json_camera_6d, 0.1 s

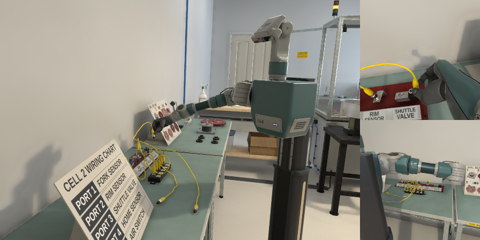R -155 76 1727, -41 78 -47, -84 -13 53, 0, tips 19 37 124, 16 59 125, 7 45 63, -10 43 56, -22 42 51. Base. Camera 535, 3 -98 -18
{"arm": {"position": [-0.155, 0.076, 1.727], "rotation": [-0.349, -0.616, -0.706, -0.841, -0.126, 0.526], "gripper": 0.000, "thumb": [0.019, 0.037, 0.124], "index": [0.016, 0.059, 0.125], "middle": [0.007, 0.045, 0.063], "ring": [-0.010, 0.043, 0.056], "little": [-0.022, 0.042, 0.051]}, "base": [0.000, 0.000, 0.000]}

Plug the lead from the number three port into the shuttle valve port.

{"arm": {"position": [-0.155, 0.098, 1.739], "rotation": [-0.412, -0.684, -0.601, -0.729, -0.148, 0.668], "gripper": 0.000, "thumb": [0.021, 0.072, 0.106], "index": [0.023, 0.023, 0.104], "middle": [0.006, 0.045, 0.063], "ring": [-0.010, 0.044, 0.055], "little": [-0.021, 0.042, 0.051]}, "base": [0.000, 0.000, 0.000]}
